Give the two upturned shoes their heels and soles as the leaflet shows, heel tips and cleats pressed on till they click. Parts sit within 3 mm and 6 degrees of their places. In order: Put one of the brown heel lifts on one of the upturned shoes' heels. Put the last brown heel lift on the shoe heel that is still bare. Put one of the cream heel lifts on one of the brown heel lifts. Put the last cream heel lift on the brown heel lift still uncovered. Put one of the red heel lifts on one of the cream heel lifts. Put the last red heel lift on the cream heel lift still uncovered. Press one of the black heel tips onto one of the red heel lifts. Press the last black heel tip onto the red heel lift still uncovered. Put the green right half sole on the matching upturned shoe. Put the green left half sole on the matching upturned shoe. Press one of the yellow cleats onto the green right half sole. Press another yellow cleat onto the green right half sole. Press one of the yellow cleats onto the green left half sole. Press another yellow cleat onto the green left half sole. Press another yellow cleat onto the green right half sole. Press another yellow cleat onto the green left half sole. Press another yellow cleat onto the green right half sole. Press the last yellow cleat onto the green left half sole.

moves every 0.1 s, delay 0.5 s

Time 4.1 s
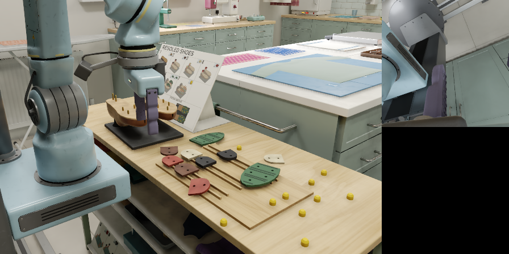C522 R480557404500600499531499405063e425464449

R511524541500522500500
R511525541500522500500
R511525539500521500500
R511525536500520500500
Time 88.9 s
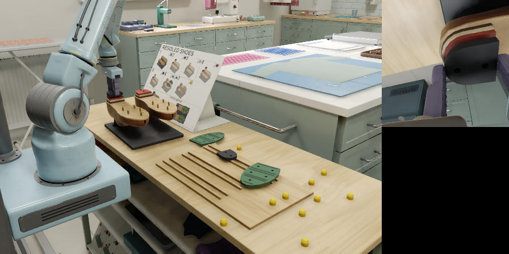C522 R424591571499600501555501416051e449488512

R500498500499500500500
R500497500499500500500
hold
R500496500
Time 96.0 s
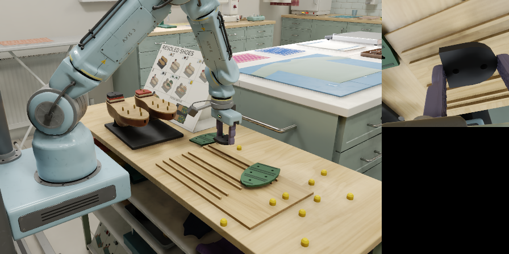C522 R523608500500600500549500413051e491494458

R478485525500470500500
R480487523500469500500
R480488522501468500500
R480489522501467501500
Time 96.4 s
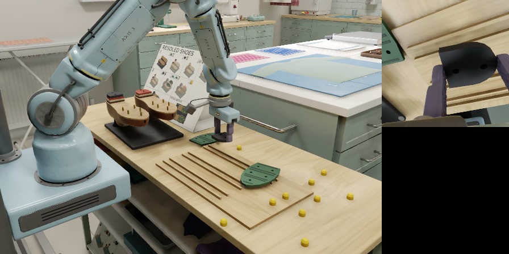C522 R519605504500600500554500416051e488492460

R480489522500466501500
R481490522500467500500e500501505
R480490522500467500500e501502505
R480490522500467500500e501502507
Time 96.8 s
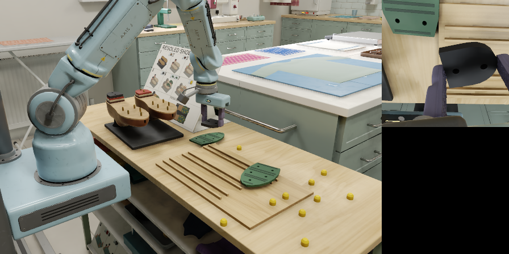C522 R510599515500600500585500448051e485489462

R480490523500467500500
R480490523501467500500
R480491523501467500500
R479491523500467500500
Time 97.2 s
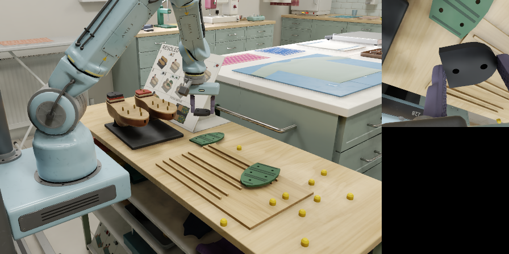C522 R501594525500600500600500497051e485489465

R480492523500467500500
R480493523500467500500e504507513
R480493523500468500500e504507514
R480494523500467500500e502507516
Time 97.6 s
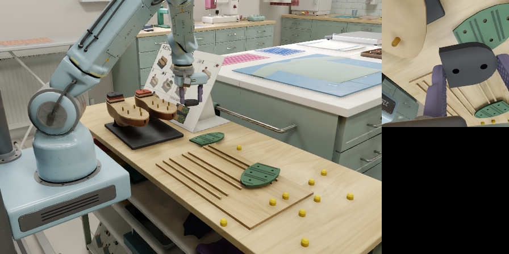C522 R492589535500600501588500547051e485490469

R479494524501466500500e501507517
R479495523501468500500e501507518
R479495523500467500500e501508520
R479496523500467500500e500509521
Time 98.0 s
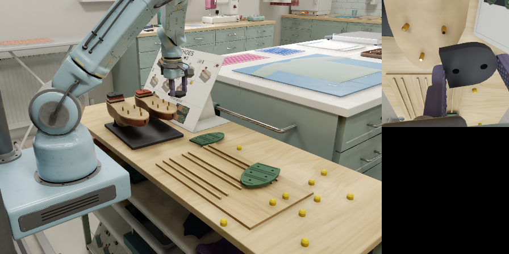C522 R483586545500600501555499584051e486493476

R479498525501467500500e498510523
R477500526501468499500e497511525
R475505529500472499500
R474509530500479500500
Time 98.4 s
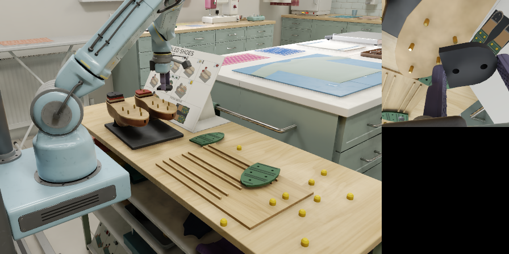C522 R474583556500600501507499600051e486496484

R479512523500489500500
R487512513501496500500
R494507506
R499502502
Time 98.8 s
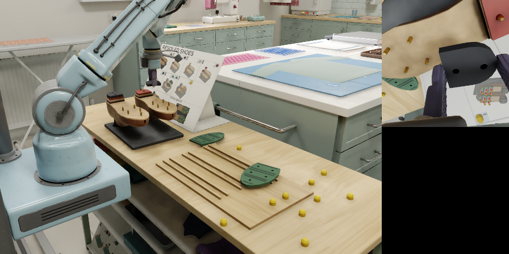C522 R464583567500600502458499591051e485501496

hold
hold
R501502500
R501503500
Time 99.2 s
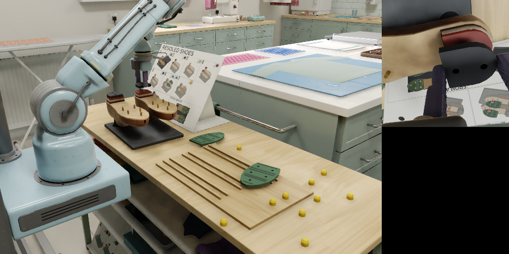C522 R456588576500600502445499583051e483505504

R500505501
R500507500
R500509500
R500510500499500499500
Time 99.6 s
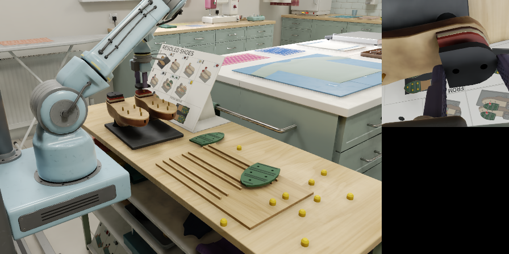C522 R456588576500600502445498583051e483505504

R500512500
R500513500497500499500
R501511500
hold
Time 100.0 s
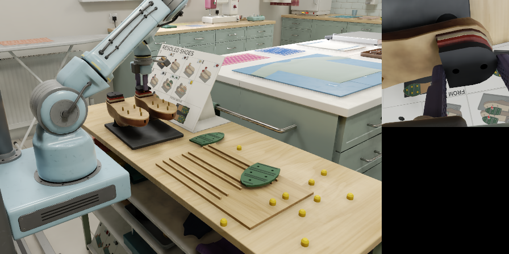C522 R456591576500600502445498583051e484507505

hold
R500504500499500500500
R500499500500500500500e503501497
R500497500
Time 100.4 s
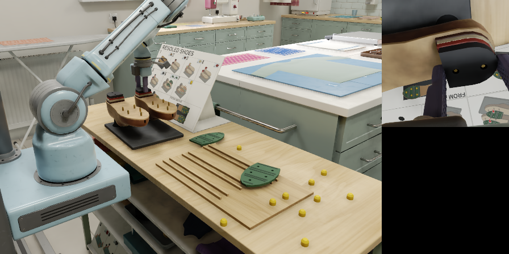C522 R456592576501600502445499584051e483507506

hold
hold
R500497500501500501500
hold
hold
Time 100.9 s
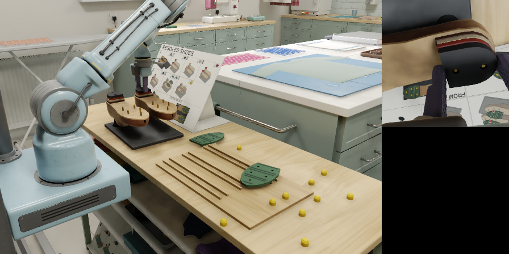C522 R456592576501600501445499584051e484508506

R500498500501500500520
hold
hold
hold
hold
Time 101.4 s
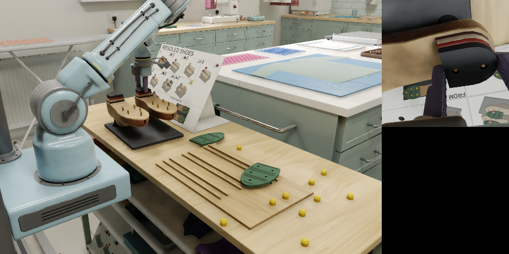C522 R456592576500600501445499584051e484508506

hold
R500499500
R501498499
R501494498
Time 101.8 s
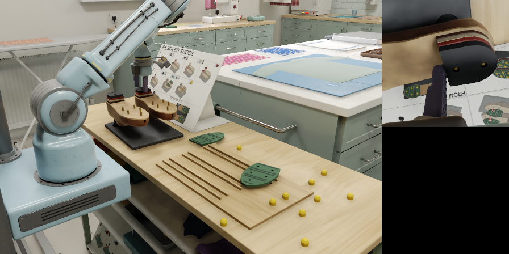C522 R456592576500600502445498584072e484507505

R501489497
R506487491500501500500
R514489480499503500500
R521492469499508500500
R525495462500515501500e510486461
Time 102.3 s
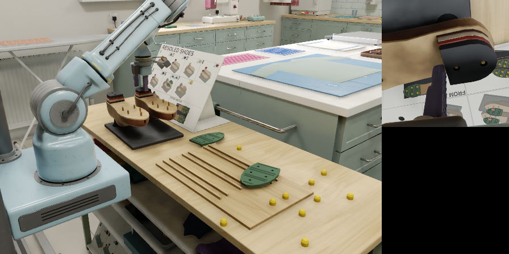C522 R456590575500600502445498584072e484507504

R527497459500523501500e509487459
R526499460500529500500e505486461
R524500461499531500500
R524501462499532501500
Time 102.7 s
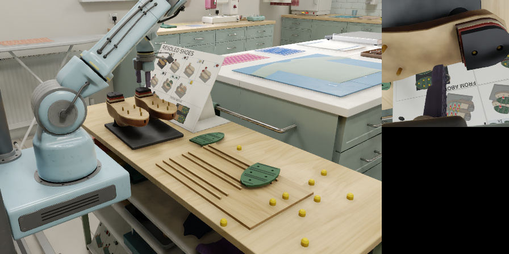C522 R462585567500600502450499587072e485501495

R525502463500532501500
R525502463500532500500
R524503462499532500500
R523504463499532500500e495492471
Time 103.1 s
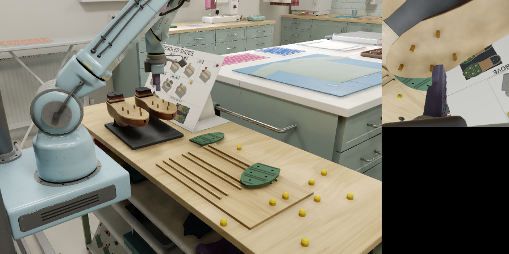C522 R473584549500600502489498599072e488495477

R524505464500531500500
R524505464500531501500
R524505463499532501500
R524506463499532500500
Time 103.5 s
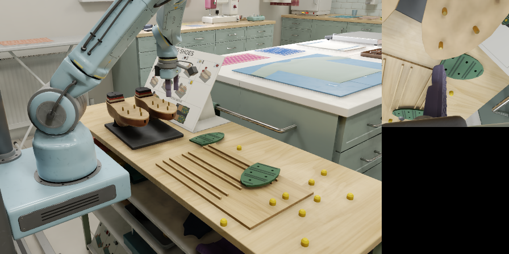C522 R484585532500600501538499592072e485489463

R524507463500532500500
R524507464500532500500
R524508464499532500500e497500483
R524509464499532500500
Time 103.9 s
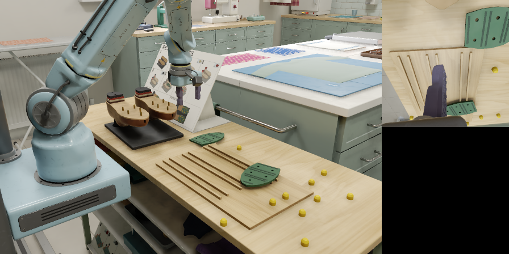C522 R495588516499600501578500563072e483486452

R524510464499531500500
R524511464500531500500
R523513464500532500500
R523514465499532500500
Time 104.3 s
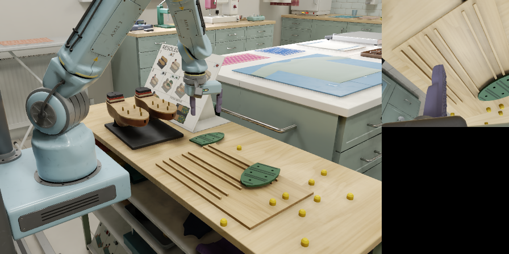C522 R506591500500600501598500518072e480485444

R523516465499531500500e509509488
R525519463500531499500e512512486
R524523464500525499500e514515488
R521526469499516500500e516519488
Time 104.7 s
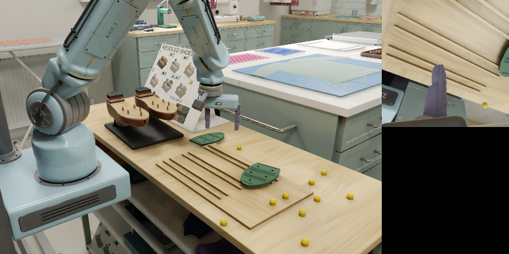C522 R517596483500600501595501470072e481486438

R516525475499509500500e515518490
R511520483
R506512492
R502505498
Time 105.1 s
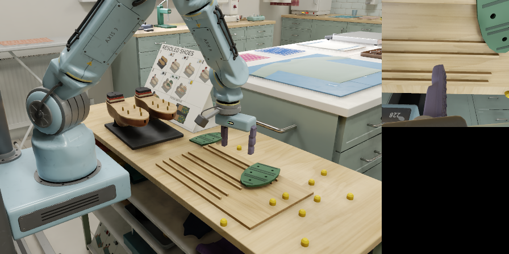C522 R527605467500600501572500431072e486492432

hold
hold
hold
R500504501
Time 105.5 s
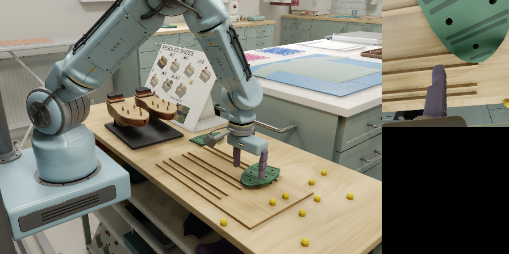C522 R532614459500600500567500425072e491498429

R500509503
R500513502501499500500
R500513501
R501510501500500500500
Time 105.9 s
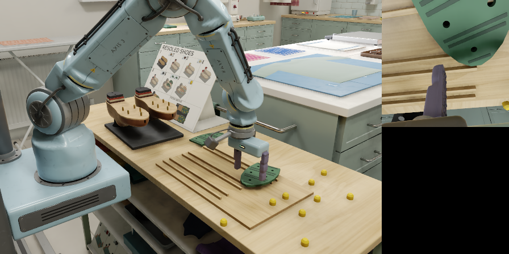C522 R532614459500600500567500425072e491498429

R502505503
R502502502
R502500501
R502500501
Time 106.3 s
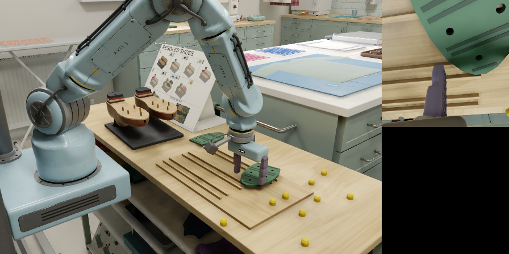C522 R532619460500600500567500426072e494501430

hold
hold
hold
R500500500500500500460
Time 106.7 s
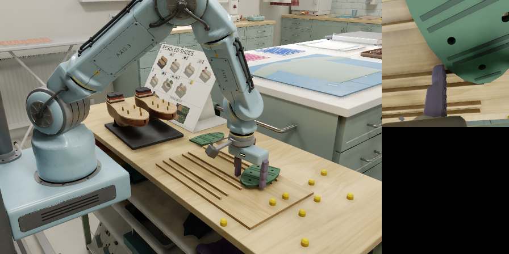C522 R533620461500600500567500426072e495502431

R500500500500500500460
R500500500500500500460
hold
R500498500
R500494500
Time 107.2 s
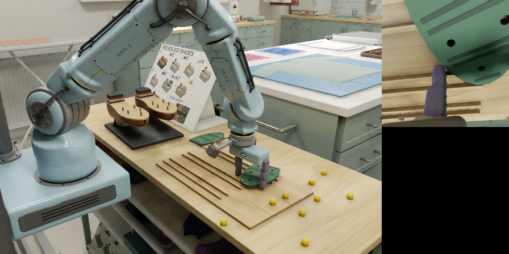C522 R533620461500600500567500426071e496503431

R499487501
R497480503
R496478505
R495480505
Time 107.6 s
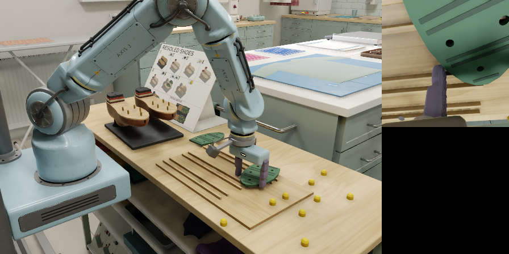C522 R533620461500600500567500426070e495502431

R496487504
R498495502
hold
hold
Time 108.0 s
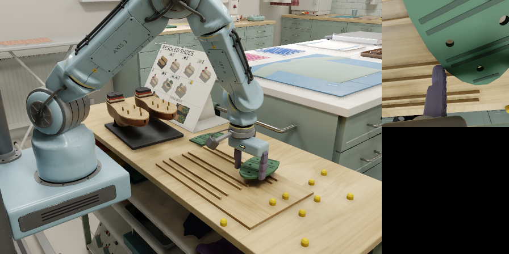C522 R532612462500600500567500426070e491497431

R495495506500499500500
R489489513500498500500
R481484522500493499500
R476482528500488500500e486485512
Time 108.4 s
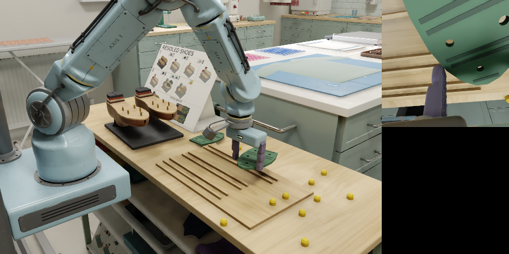C522 R531609463500600500567500426070e489495431

R473481531500485500500e487486511
R473483531500483500500e487487512
R474484531500482500500
R473485531500481501500
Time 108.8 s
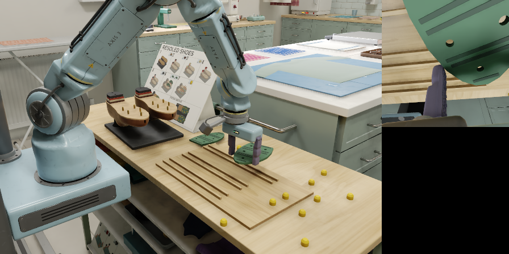C522 R527605469500600500571500429070e485491434

R473486531500481501500
R473487531500482500500
R472488533500482500500
R472488532500482500490e495495513
